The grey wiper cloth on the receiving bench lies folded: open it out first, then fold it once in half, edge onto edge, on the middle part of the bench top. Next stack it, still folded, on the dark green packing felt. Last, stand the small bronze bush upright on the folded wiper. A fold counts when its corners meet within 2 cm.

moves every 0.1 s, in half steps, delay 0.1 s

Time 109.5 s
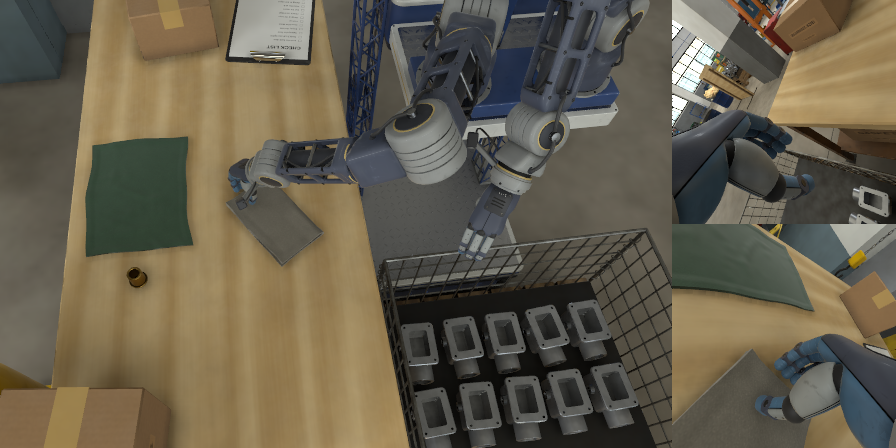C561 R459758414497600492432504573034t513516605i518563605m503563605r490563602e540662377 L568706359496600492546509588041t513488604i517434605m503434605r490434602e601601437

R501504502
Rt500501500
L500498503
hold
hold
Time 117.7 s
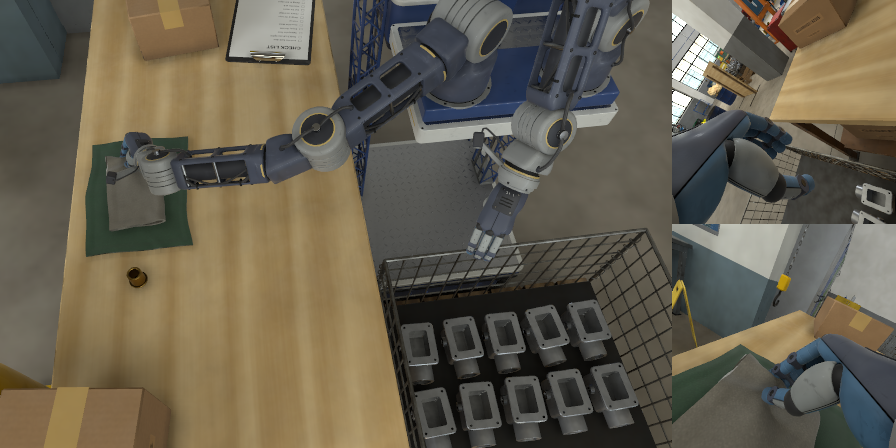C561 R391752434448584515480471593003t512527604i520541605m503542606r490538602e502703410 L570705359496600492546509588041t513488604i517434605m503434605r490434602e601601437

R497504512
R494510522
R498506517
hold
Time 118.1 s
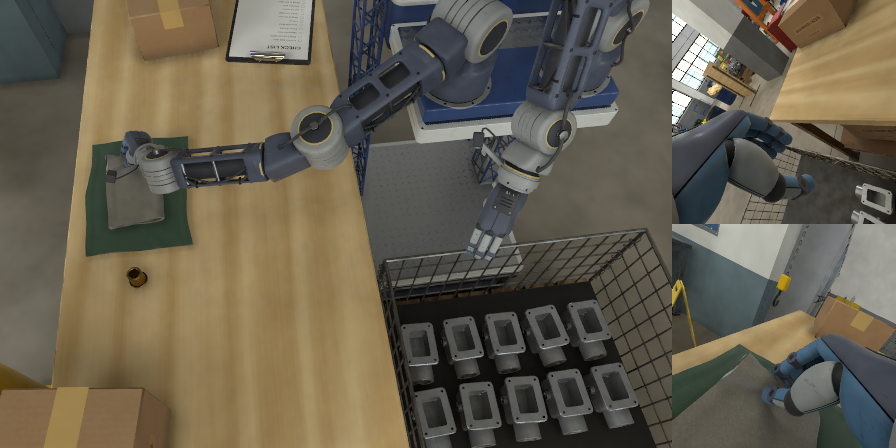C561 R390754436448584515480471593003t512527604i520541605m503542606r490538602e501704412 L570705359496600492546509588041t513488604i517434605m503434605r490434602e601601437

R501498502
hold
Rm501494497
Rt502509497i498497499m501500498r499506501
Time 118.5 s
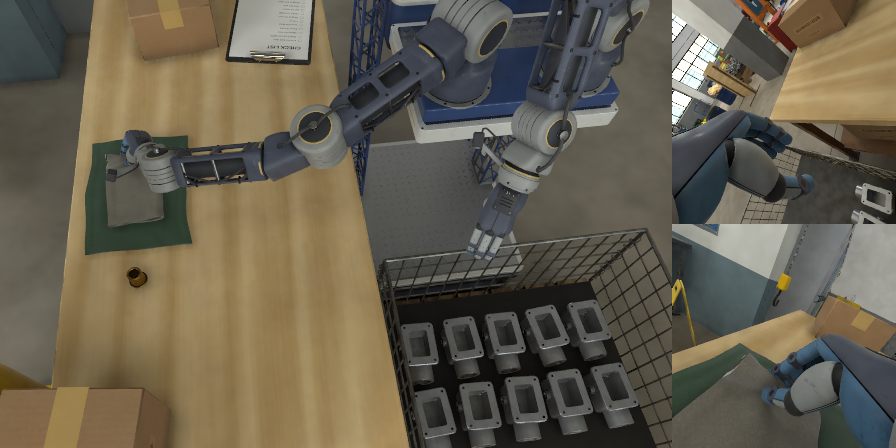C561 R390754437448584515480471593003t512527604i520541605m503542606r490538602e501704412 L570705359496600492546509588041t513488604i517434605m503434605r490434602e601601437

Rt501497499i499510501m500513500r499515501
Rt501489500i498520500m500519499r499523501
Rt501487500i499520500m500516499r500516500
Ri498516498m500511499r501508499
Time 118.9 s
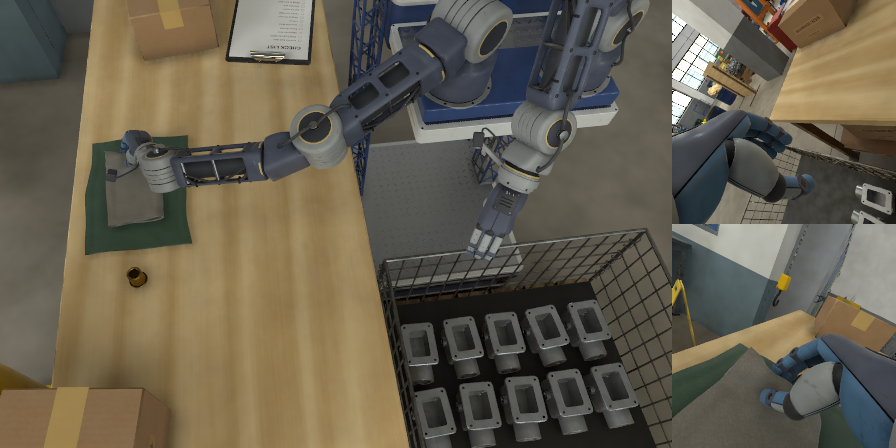C561 R390754437448584515480471593028t513519604i518558606m503559605r488559603e501704412 L570705359496600492546509588041t513488604i517434605m503434605r490434602e601601437

Ri499506499r501506499
Rt500499500
R501496502
R500484510
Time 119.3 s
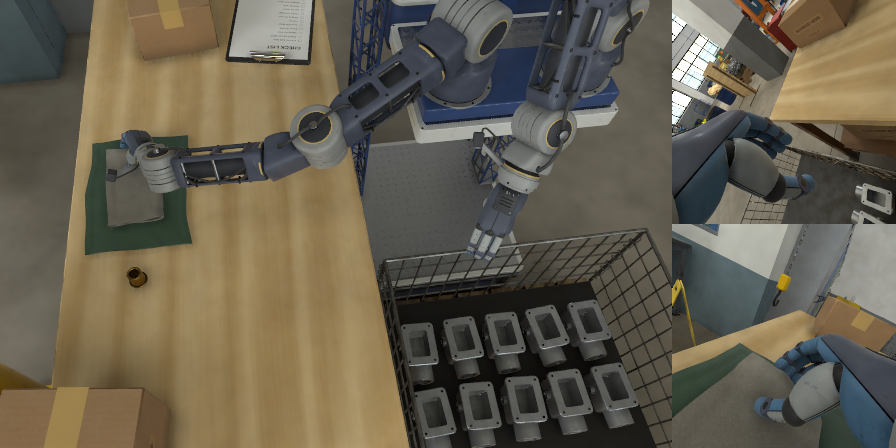C561 R390754437448584515480471593037t513514604i517564605m503564605r489564602e501704412 L570705359496600492546509588041t513488604i517434605m503434605r490434602e601601437

R499470516
R498456514
R499448508
R501450504
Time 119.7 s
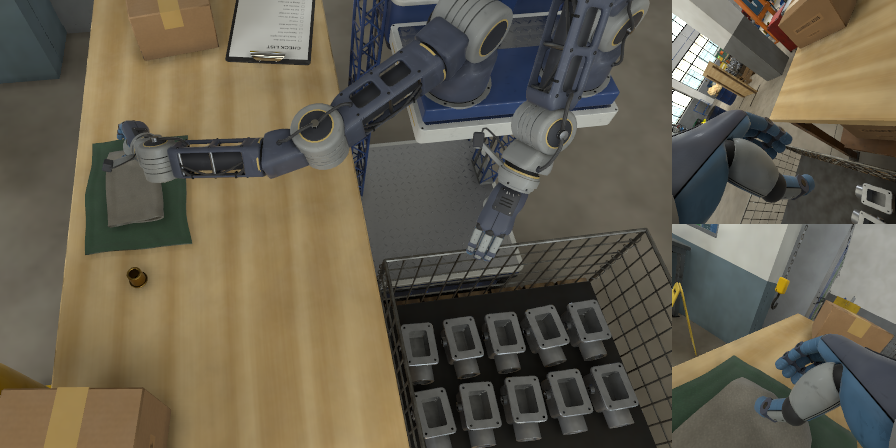C561 R389745439448584515480471593037t513515604i517564605m503564605r489565602e501699409 L570705359496600492546509588041t513488604i517434605m503434605r490434602e601601437

R502460503e503486488
R501476504
hold
R501496502
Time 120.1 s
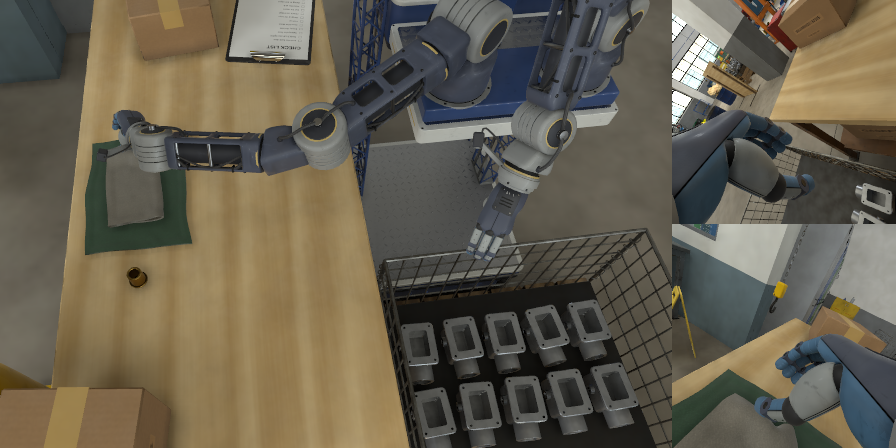C561 R389740439448584515480471593037t513515604i517564605m503564605r489565602e502697408 L570705359496600492546509588041t513488604i517434605m503434605r490434602e601601437

hold
R502498499t500494500i500506500m500506500r500506500
R505498486503492498500t500493500i500507500m500507500r500507500
R511498471504484495500
R516496455504476492500
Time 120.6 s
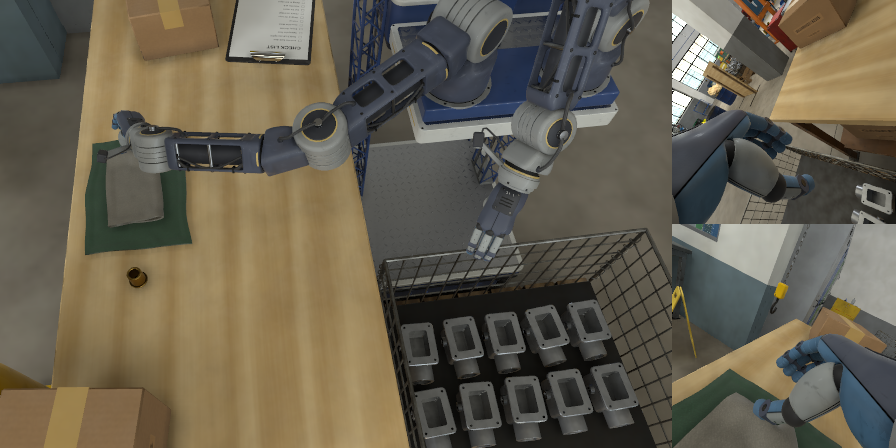C561 R390740436448584514475470592048t513509604i517570605m503570605r489570602e504697405 L570705359496600492546509588041t513488604i517434605m503434605r490434602e601601437

R520498447507470489500
R519498443508468491500
R519496443508468491500
R519496443507468489500
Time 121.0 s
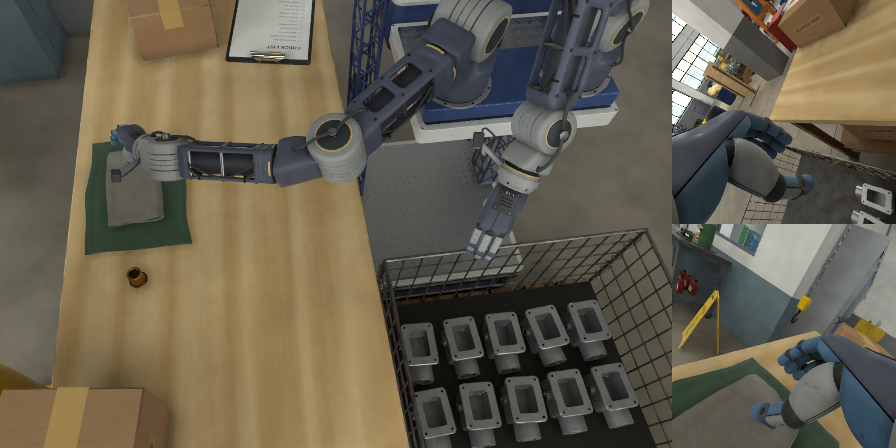C561 R394740424452587507453468582051t513508604i517571605m503571605r489571602e511693396 L570705359496600492546509588041t513488604i517434605m503434605r490434602e601601437

R519498443507470489500
R519498443507470489500
R519496440509468488500
R517496441509468488500
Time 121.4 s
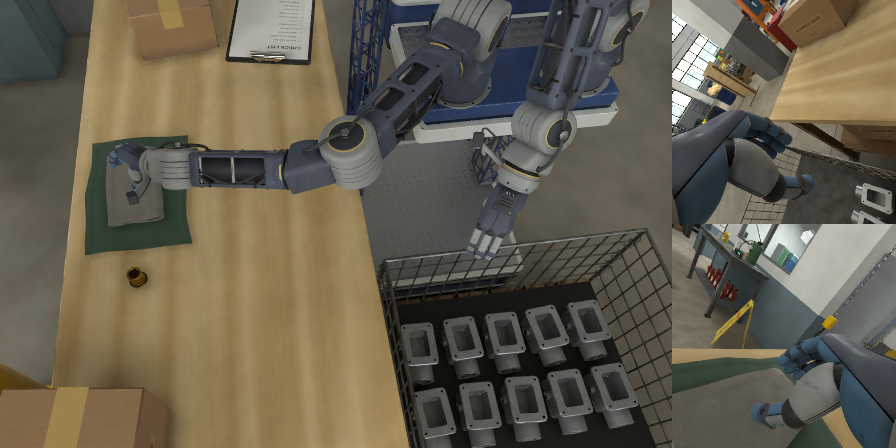C561 R398740411458591502433468567051t513508604i517571605m503571605r489571602e516685390 L570705359496600492546509588041t513488604i517434605m503434605r490434602e601601437

R517498441507468489500
R519496443507468489500
R520496441507468489500
R517496441507468489500
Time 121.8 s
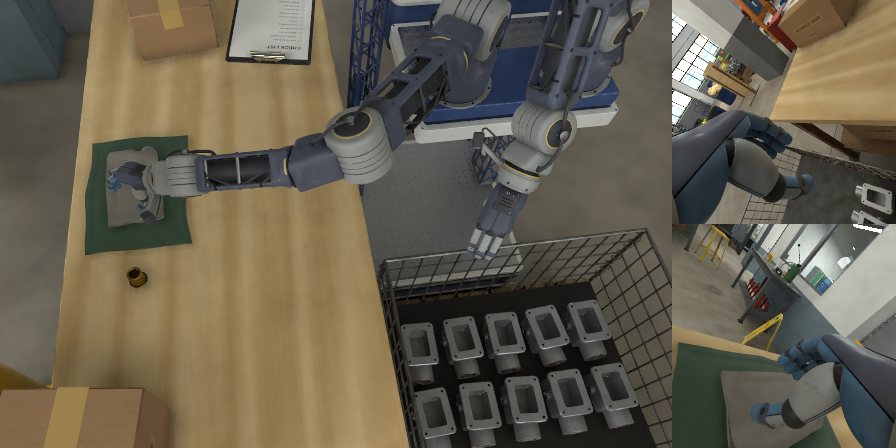C561 R402740397466594498416471546051t513508604i517571605m503571605r489571602e517675388 L570705359496600492546509588041t513488604i517434605m503434605r490434602e601601437

R517496441507468489500
R517496441507468489500
R517496441507468489500
R519496443507468489500
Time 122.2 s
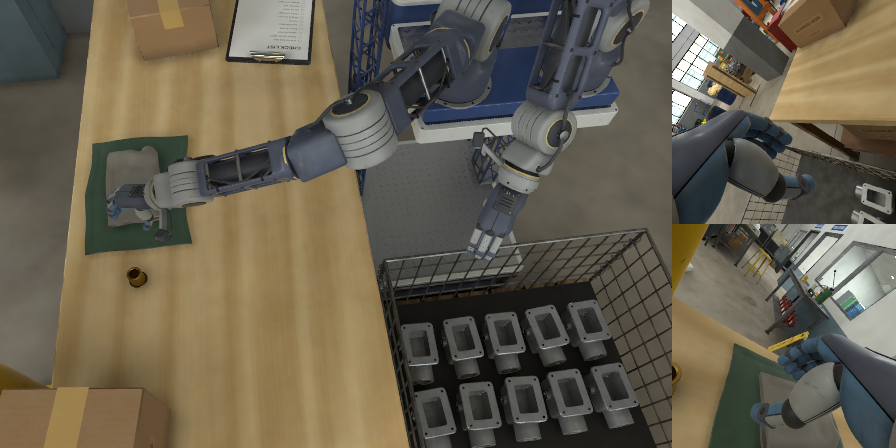C561 R406740383474597497405476522051t513508604i517571605m503571605r489571602e516666390 L570705359496600492546509588041t513488604i517434605m503434605r490434602e601601437

R519496443507470489500
R516496442507470489500
R517498447505470491500
R514496456505476494500
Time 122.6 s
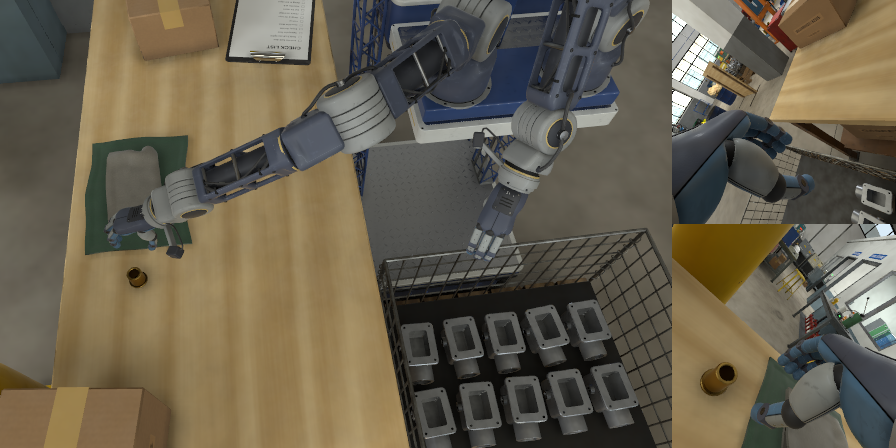C561 R410740370483598498402483497051t513508604i517571605m503571605r489571602e514661393 L570705359496600492546509588041t513488604i517434605m503434605r490434602e601601437

R510498470504484495500
R506498485502492496500
hold
hold
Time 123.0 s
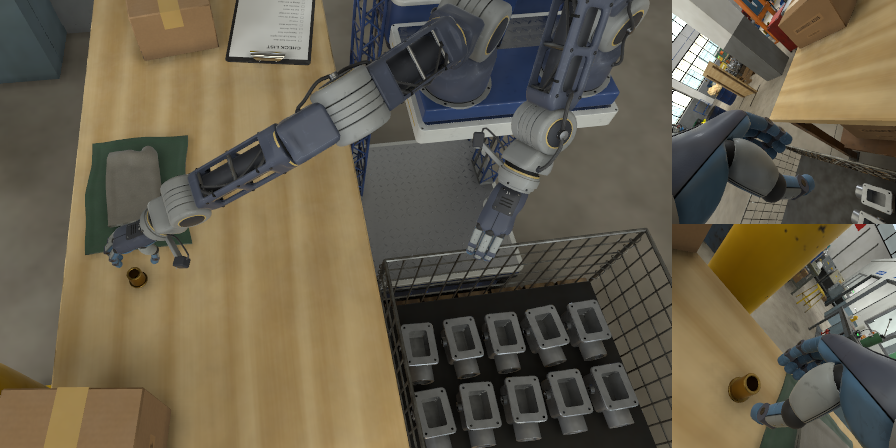C561 R412740364486599499402486487051t513508604i517571605m503571605r489571602e513661394 L570705359496600492546509588041t513488604i517434605m503434605r490434602e601601437

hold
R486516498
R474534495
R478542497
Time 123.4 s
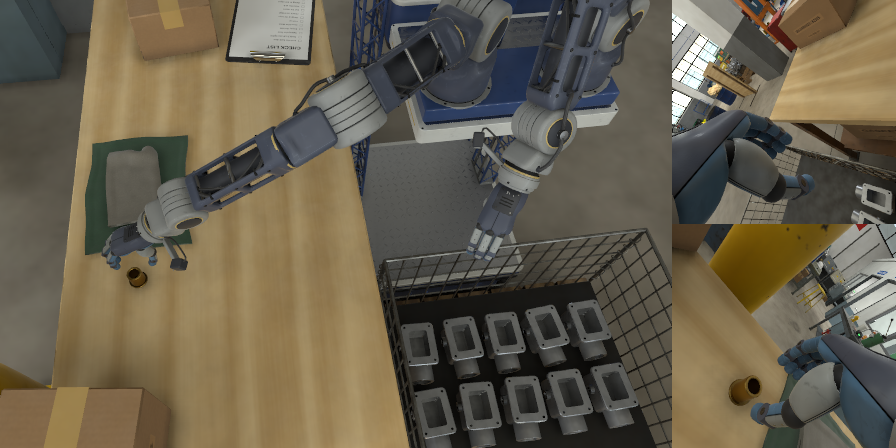C561 R409744363487599499402487487051t513508604i517571605m503571605r489571602e510667395 L570705359496600492546509588041t513488604i517434605m503434605r490434602e601601437

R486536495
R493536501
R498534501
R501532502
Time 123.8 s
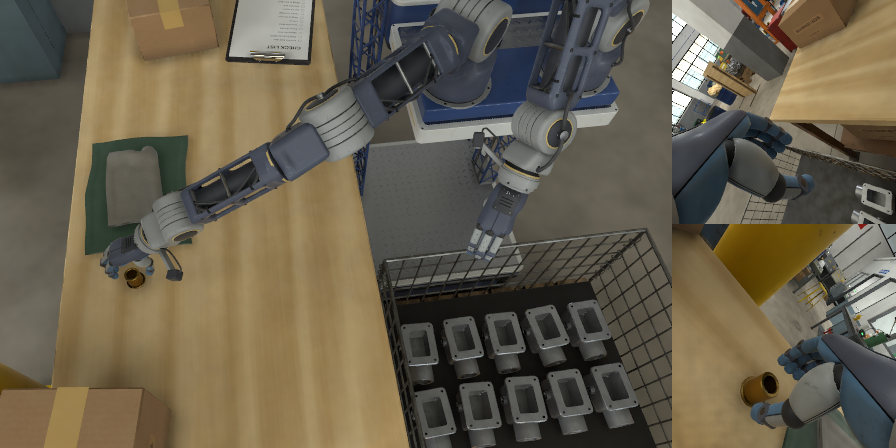C561 R407752362487599499402487487051t513508604i517571605m503571605r489571602e507677397 L570705359496600492546509588041t513488604i517434605m503434605r490434602e601601437

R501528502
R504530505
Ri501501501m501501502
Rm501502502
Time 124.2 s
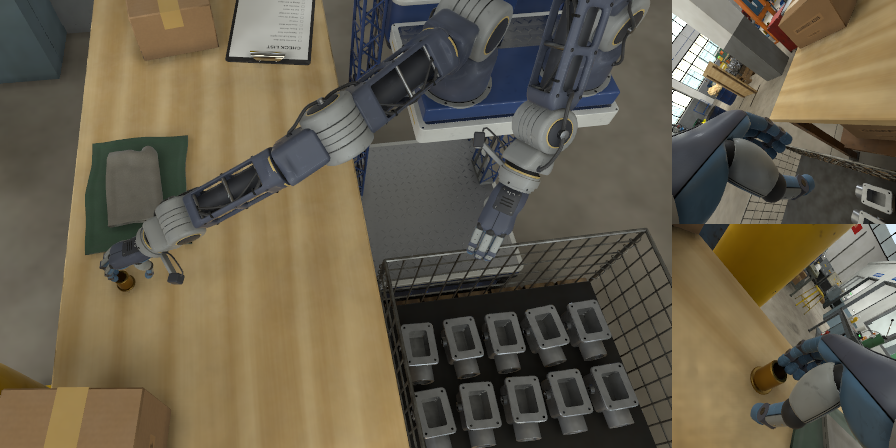C561 R406753362483599497402483487050t513508604i517570604m503570604r489571602e508679397 L570705359496600492546509588041t513488604i517434605m503434605r490434602e601601436

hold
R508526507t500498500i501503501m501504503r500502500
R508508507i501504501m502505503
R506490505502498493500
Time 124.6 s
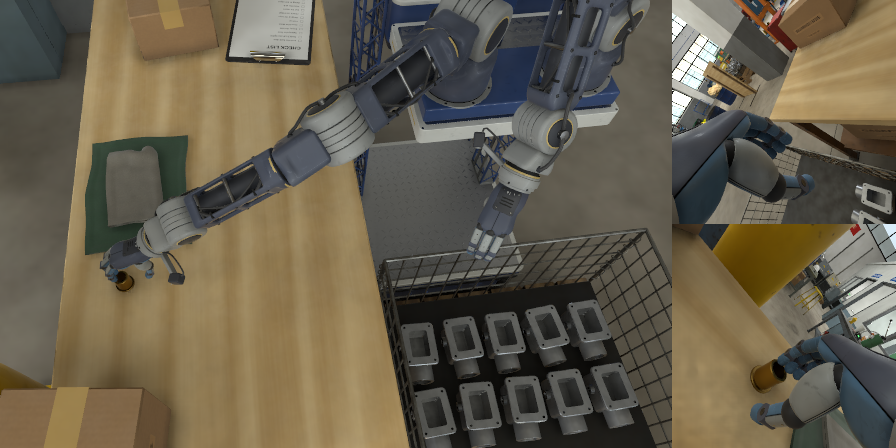C561 R406753362484599498402484487054t513507604i518573606m504573605r489573602e508678397 L570705359496600492546509588041t513488604i517434605m503434605r490434602e601601437

R500478503501492494500m501503502
R493472501499484498500i500499499
R487480500498476504500m499498499
R485492497498470507500
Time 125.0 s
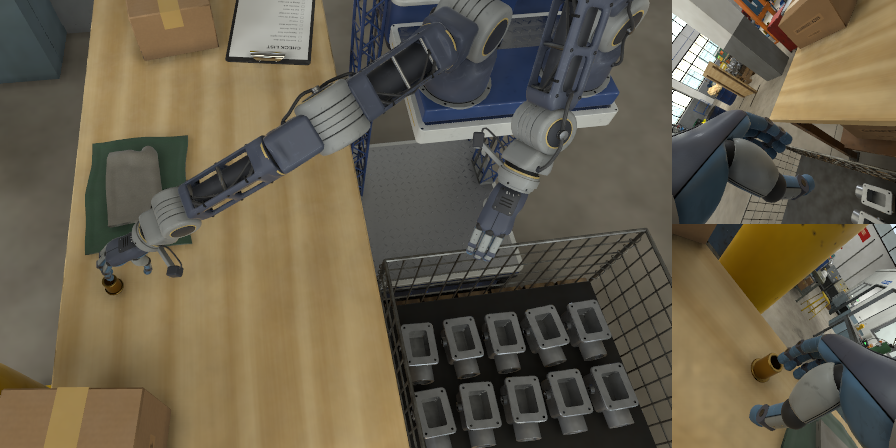C561 R405749362484599496404484476056t513506604i518573605m504575607r489573602e504672401 L570705359496600492546509588041t513488604i517434605m503434605r490434602e601601437

R484498495498468507500
R485500497496472505500
R492512499498484504500
R497524500498492501500
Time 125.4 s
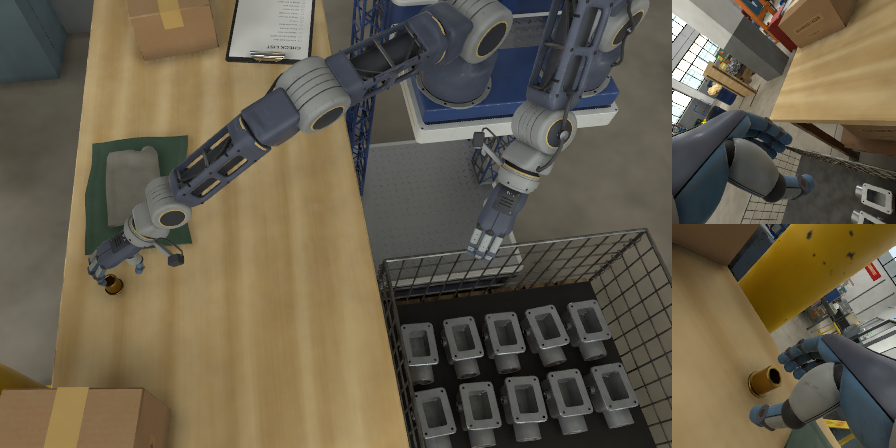C561 R402750360481598492411479459055t513506604i518573605m504573606r489573602e497673410 L570705359496600492546509589041t513488604i517434605m503434605r490434602e601601437

R500532500
R500528503
R505524504
R506524505
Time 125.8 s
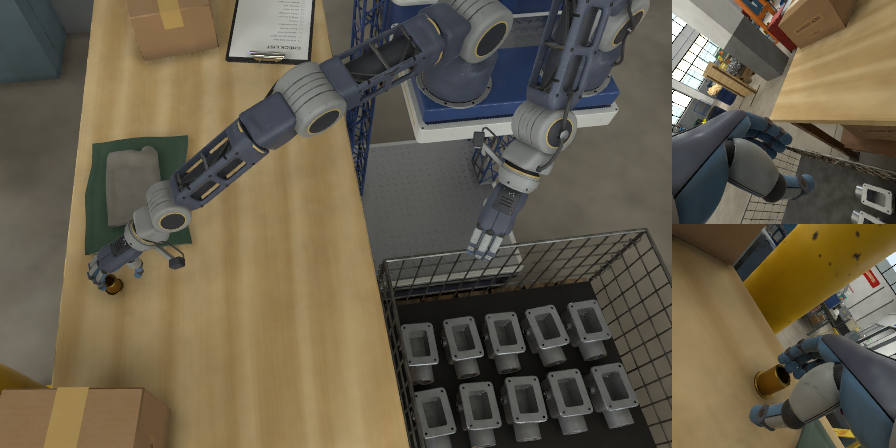C561 R401754360479597490412477457054t513506604i518573605m504572604r489573602e496677411 L570705359496600492546509588041t513488604i517434605m503434605r490434602e601601437

hold
hold
R508498507t500495500i499504500m500508502r500505500
R508476507i499505500m499509503
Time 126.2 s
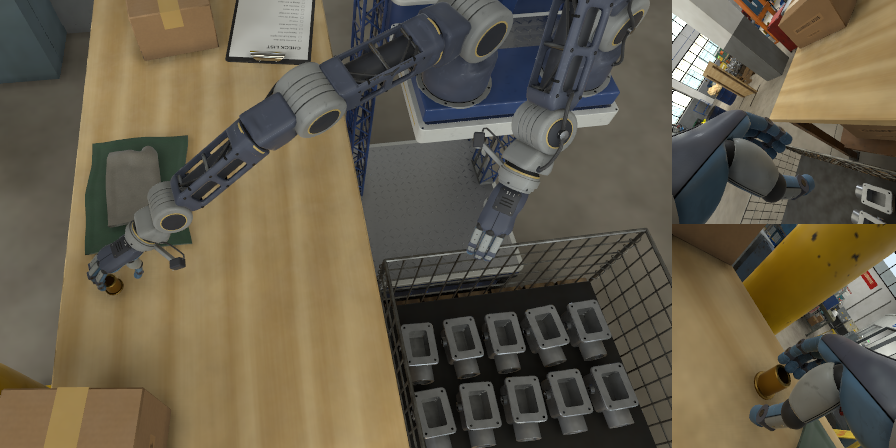C561 R401753360480597490412478457057t513505604i518574605m504574605r489574602e496676411 L570705359496600492546509588041t513488604i517434605m503434605r490434602e601601437

R504456505m499509502r500504500
R502450503m500501500
R501466502
Rm500497499
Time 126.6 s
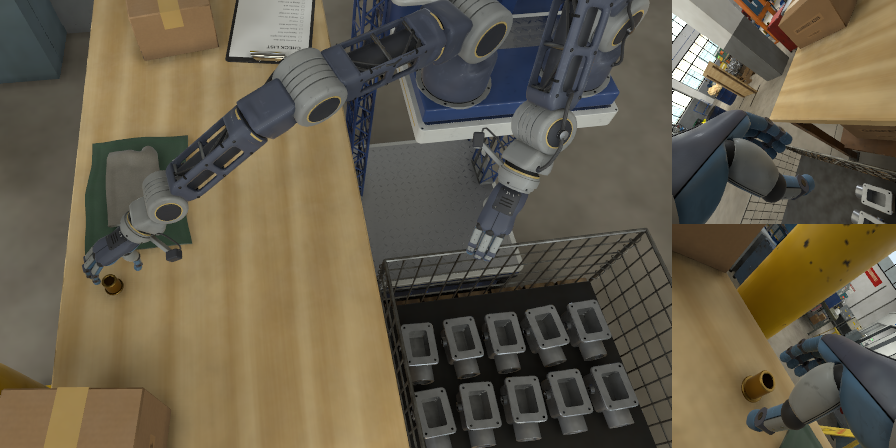C561 R401746360481598491412479457065t513501604i517578605m503580606r489578602e496669411 L570705359496600492546509588041t513488604i517434605m503434605r490434602e601601437

hold
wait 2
L502502503
R502496503e507502492 L502508503e502510499
Re507502492 L501514502e504516499
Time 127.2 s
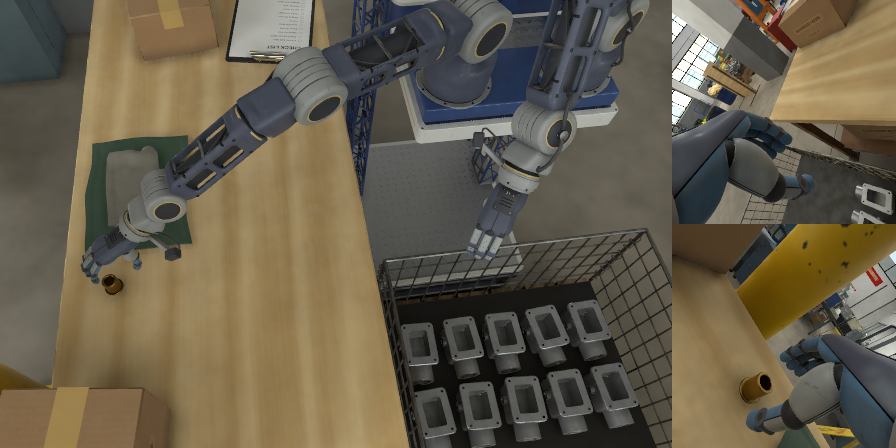C561 R401745360482598491412479457065t513501604i517578605m503578605r489578602e497669410 L570706359496600492546509588041t513488604i517434605m503434605r490434602e601601437

Re505504496 L501518502e503522500
R500494503e504504499 L501522502e500526500
Re504508499 L502528503e500532500
Re504508499 L502532503e502534499
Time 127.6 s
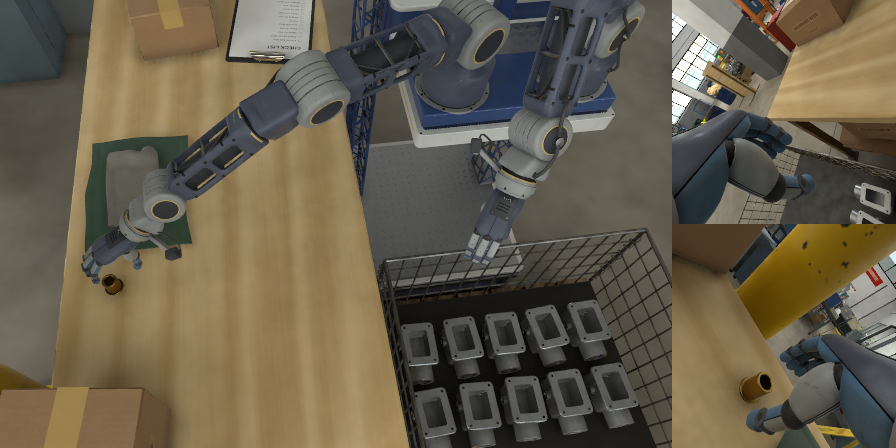C561 R401745360482598491412479457065t513501604i517578605m503578605r489578602e498670410 L570711359496600492546509588041t513488604i517434605m503434605r490434602e601607437

Re506510501 L500536503e502538499
Re507510499 L501538502e500540500
Re507512499 L501540502e500542500
Re507514499 L502538503e500542500
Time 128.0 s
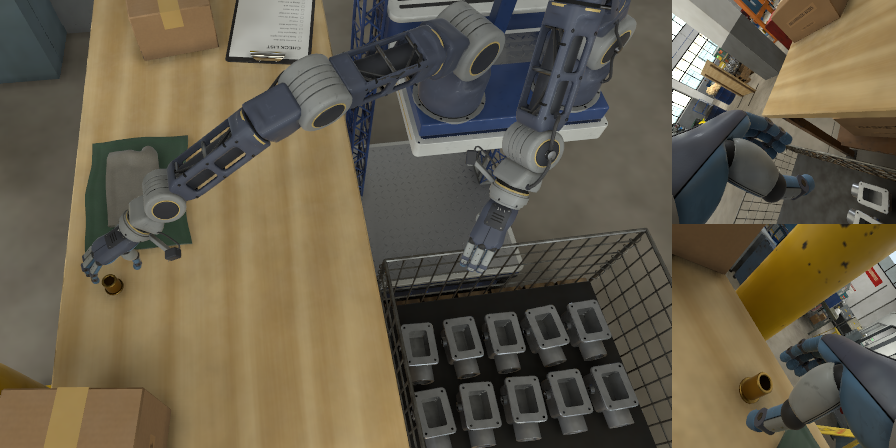C561 R401745360482598491412479457065t513501604i517578605m503578605r489578602e499673410 L570720359496600492546509588041t513488604i517434605m503434605r490434602e601616436

Re507516499 L501538504e500540500
Re507516499 L500536503e502538499
Re507516499 L501534502e502538499
R501498502e507514499 L501530502e502534499
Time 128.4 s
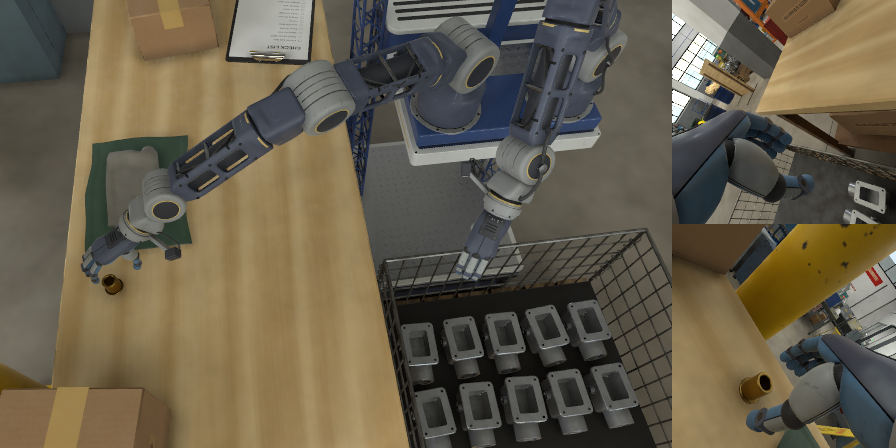C561 R401745360482598491412479457065t513501604i517578605m503578605r489578602e501676410 L570729359496600492546509588041t513488604i517434605m503434605r490434602e601625436

Re506514501 L502526503e500528500
Re504510502 L502520503e500524500
Re503508500 L501516502e500518500
L501510502e499512498
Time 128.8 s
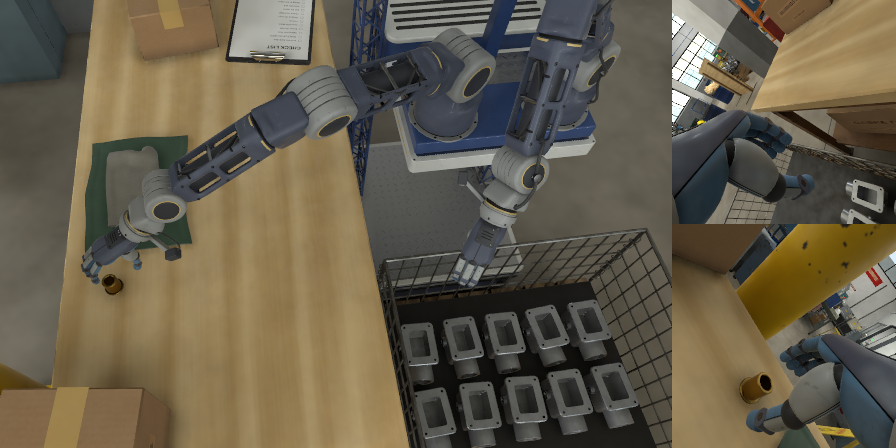C561 R401745360482598491412479457065t513501604i517578605m503578605r489578602e501679411 L570734359496600492546509588041t513488604i517434605m503434605r490434602e601630437

Le499506498
hold
hold
R490500500498498507500
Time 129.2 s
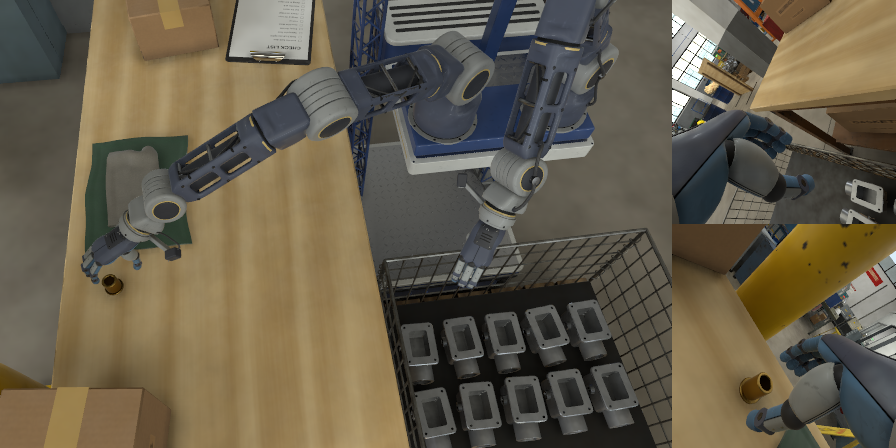C561 R401745360482598491412479457065t513501604i517578605m503578605r489578602e502679410 L570735359496600492546509588041t513488604i517434605m503434605r490434602e601630437

R480500498496494511500
R478500497496492511500
R479500496495494509500
hold
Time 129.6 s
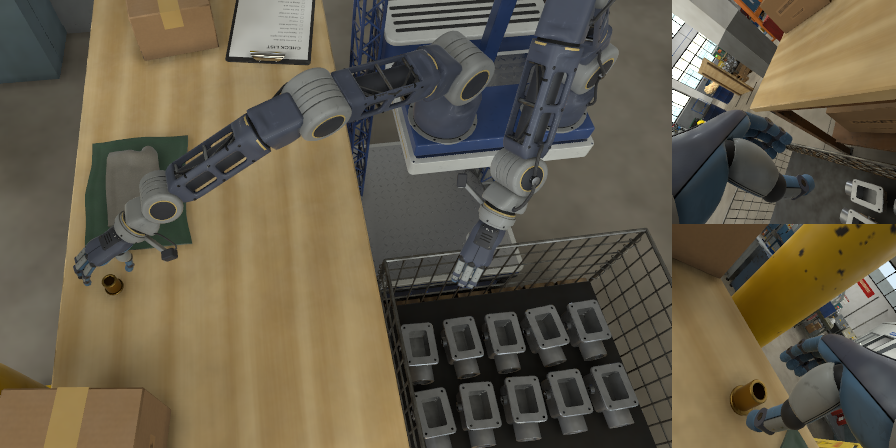C561 R396746359475596487416471454065t513501604i517578605m503578605r489578602e498683414 L570735359496600492546509588041t513488604i517434605m503434605r490434602e601630437

R498498501
hold
hold
R501512502
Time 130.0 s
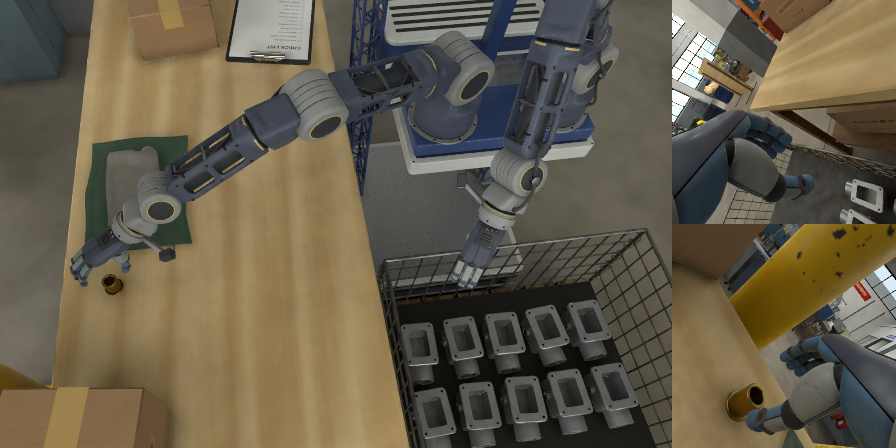C561 R396746359474596486416471454065t513501604i517578605m503578605r489578602e498684414 L570735359496600492546509588041t513488604i517434605m503434605r490434602e601630437

R501524502
R500530503
R500528503
R501528502
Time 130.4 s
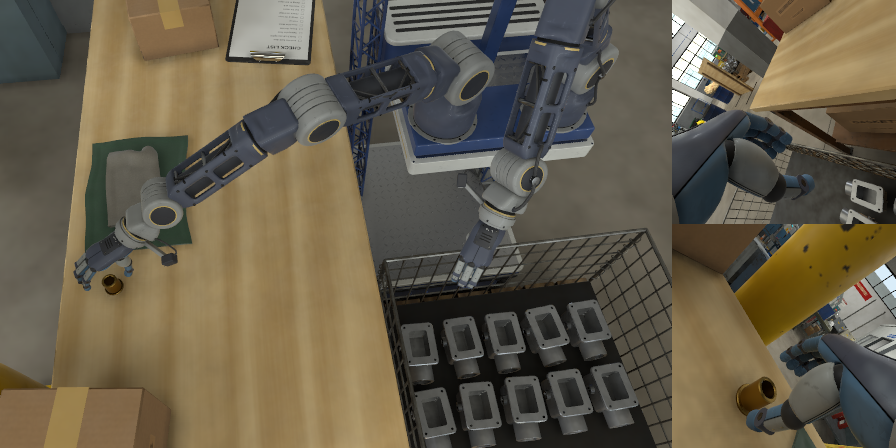C561 R395752359474596486416471454065t513501604i517578605m503578605r489578602e497688414 L570735359496600492546509588041t513488604i517434605m503434605r490434602e601630437

R501526502
R502516503
hold
R501498502
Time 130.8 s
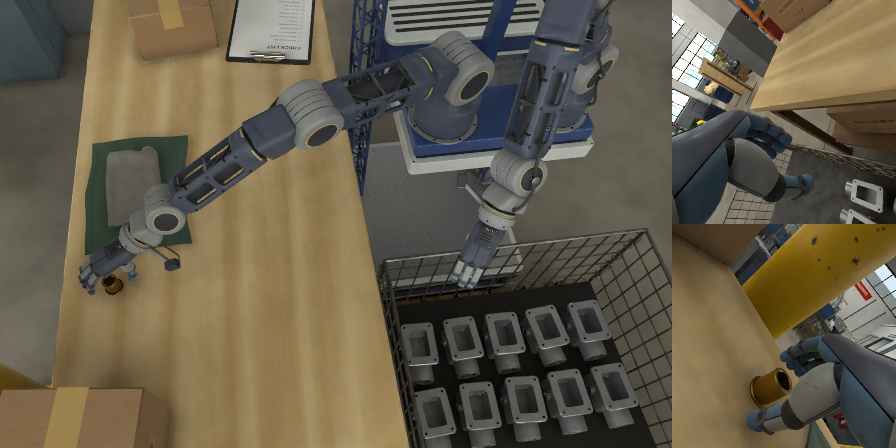C561 R396756359474596486416471454065t513501604i517578605m503578605r489578602e496690414 L570735359496600492546509588041t513488604i517434605m503434605r490434602e601630437

R501498502
Rt500507500i500493500m500495500r500496500
hold
Rt500506500i500494500m500495500r500496500
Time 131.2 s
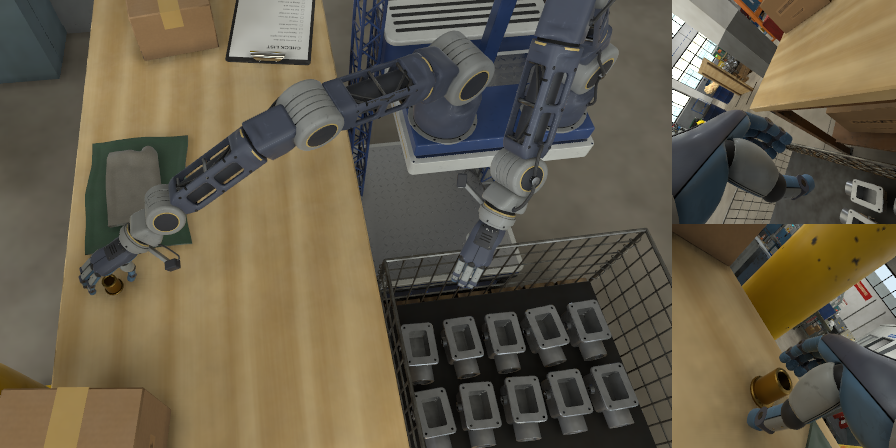C561 R396756359474596486416471454056t513505604i517573605m503575605r489575602e496690414 L570735359496600492546509588041t513488604i517434605m503434605r490434602e601630437

Rt500506500i500494500m500495500r500495500
Rt500505500i500494500m500495500
Rt500505500i500495500m500495500r500495500
Rt500504500i500495500m500495500r500495500
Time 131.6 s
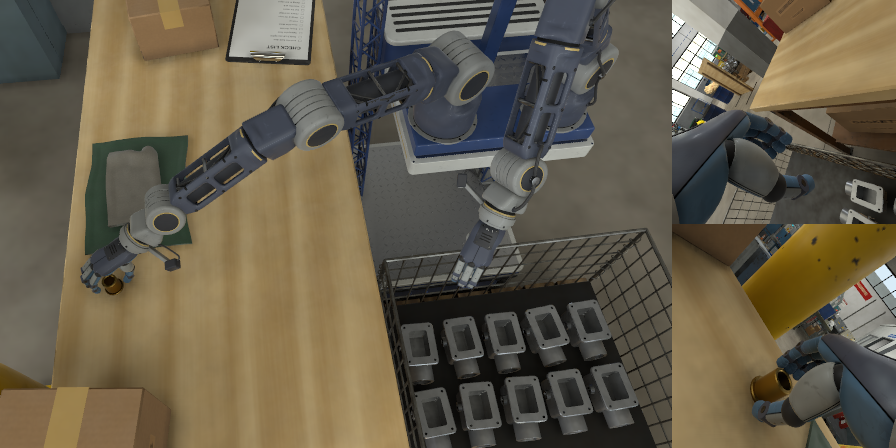C561 R396756359474596486416471454044t513511604i517566605m503569605r489570602e496690414 L570735359496600492546509588041t513488604i517434605m503434605r490434602e601630437

Rt500504500i500495500m500495500r500495500
Rt500504500m500495500r500495500
Rt500504500i500496500m500495500r500495500
Rt500503500i500496500m500495500r500495500
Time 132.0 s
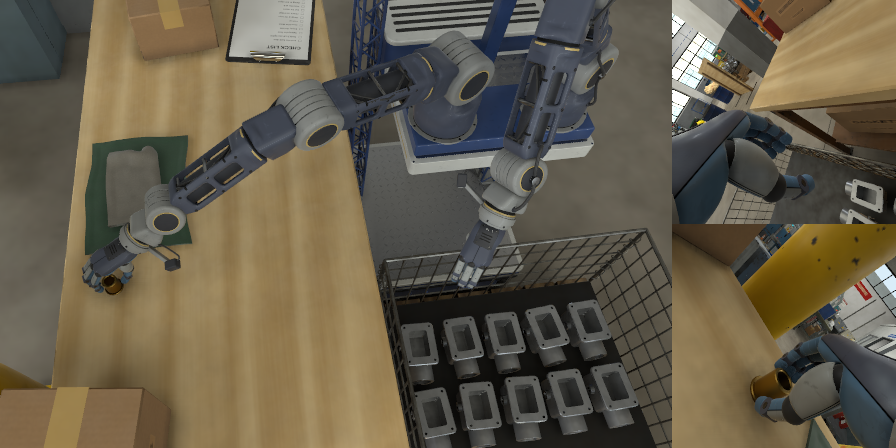C561 R396756359474596486416471454033t513516604i517561605m503563605r489564602e496690414 L570735359496600492546509588041t513488604i517434605m503434605r490434602e601630437

Rt500503500i500496500m500495500r500494500
Rt500503500i500496500m500495500r500494500
Rt500504500i500501500m500495500r500494500
Rt500499500i501500500m500499500r500494500
